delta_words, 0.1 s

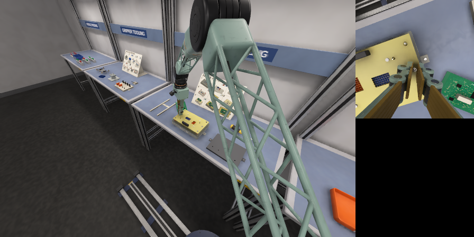R 21 643 769, 1 100 0, -37 0 93, 9. Camera 1590, 0 68 73, 100 0 0

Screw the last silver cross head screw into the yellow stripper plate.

R right 1 cw 21 close 9
